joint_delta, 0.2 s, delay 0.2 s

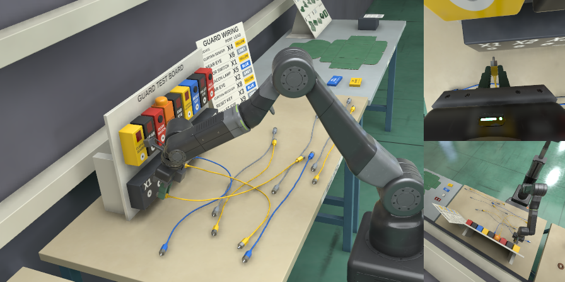R joints -20 45 69 -10 45 25, 713 139 86, 37 0 -93, 1 -100 0, 15. Torso joints 380. Base. Camera -36 1201 914, 42 -78 -46, -90 -42 -10

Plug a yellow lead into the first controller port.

R502503494501503497485 B500500500
